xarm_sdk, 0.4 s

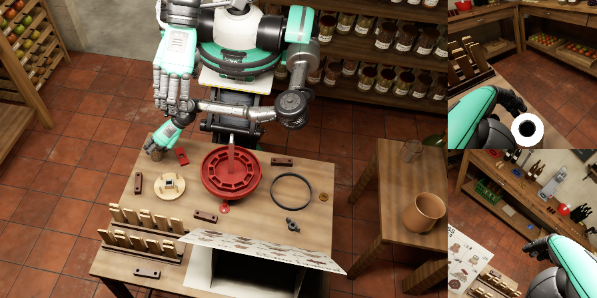R 560 -9 599, -1 0 -100, 100 0 -1, 96, tips 15 -12 123, 21 106 124, 4 106 125, -13 107 122, -28 104 102. L 348 -233 97, -17 -47 -87, -94 34 0, 59, tips 15 -10 124, 24 -84 126, 6 -83 125, -10 -40 66, -21 -39 60. Base. Camera 1075 179 1146, -58 -12 -81, -21 98 0
right.set_servo_cartesian([560.0, -9.3, 599.5, -179.6, 0.0, 90.2])
right.set_gripper_position(850)
right.move_thumb(15.0, -12.0, 123.1)
right.move_index(21.1, 105.6, 124.2)
right.move_middle(4.0, 106.2, 125.3)
right.move_ring(-12.5, 106.7, 121.6)
right.move_little(-28.1, 104.4, 102.2)
left.set_servo_cartesian([347.9, -232.7, 96.5, -180.0, -30.0, -109.9])
left.set_gripper_position(518)
left.move_thumb(15.3, -10.2, 124.5)
left.move_index(23.5, -84.3, 125.6)
left.move_middle(6.3, -83.1, 125.3)
left.move_ring(-10.3, -40.0, 65.7)
left.move_little(-21.0, -39.2, 59.5)
base.move(0.0, 0.0, 0.0)

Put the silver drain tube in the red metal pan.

right.set_servo_cartesian([559.7, -9.1, 599.6, -179.6, 0.0, 90.2])
left.set_servo_cartesian([347.5, -233.1, 91.6, -179.7, -30.2, -109.8])
left.set_gripper_position(259)
left.move_thumb(15.7, -32.1, 121.3)
left.move_index(22.7, -68.0, 123.8)
left.move_middle(6.0, -67.2, 122.7)
left.move_ring(-10.3, -40.0, 63.7)
left.move_little(-21.0, -39.2, 57.5)
base.move(0.2, 0.0, 0.0)
